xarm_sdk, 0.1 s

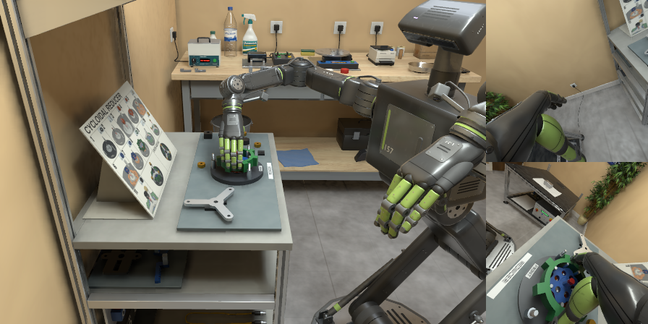R 426 -342 70, -3 0 -100, 34 94 -1, 96, tips 16 -19 120, 22 111 122, 4 109 124, -13 119 114, -28 103 103. L 351 305 261, -1 0 -100, -100 -1 1, 96, tips 15 12 123, 21 -106 124, 4 -106 125, -13 -107 122, -28 -104 102. Base. Camera 781 691 618, -30 -83 -46, -94 34 1
right.set_servo_cartesian([425.6, -342.4, 69.9, -179.5, -1.6, 160.4])
right.set_gripper_position(850)
right.move_thumb(15.8, -19.4, 119.5)
right.move_index(21.7, 110.5, 121.5)
right.move_middle(4.2, 109.2, 124.4)
right.move_ring(-12.6, 118.7, 114.3)
right.move_little(-28.2, 102.8, 102.9)
left.set_servo_cartesian([350.6, 305.1, 261.0, 179.7, -0.1, -89.5])
left.set_gripper_position(850)
left.move_thumb(15.1, 12.0, 123.1)
left.move_index(21.1, -105.7, 124.2)
left.move_middle(4.0, -106.2, 125.3)
left.move_ring(-12.5, -106.9, 121.5)
left.move_little(-28.1, -104.4, 102.2)
base.move(0.0, 0.0, 0.0)

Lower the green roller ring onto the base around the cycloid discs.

right.set_servo_cartesian([425.4, -343.0, 65.8, -179.9, -1.8, 160.4])
right.move_thumb(13.5, 6.7, 124.5)
right.move_index(19.5, 86.3, 127.2)
right.move_middle(5.7, 93.8, 126.0)
right.move_ring(-11.4, 112.3, 116.9)
left.set_servo_cartesian([350.6, 305.1, 261.0, 179.6, -0.2, -89.5])
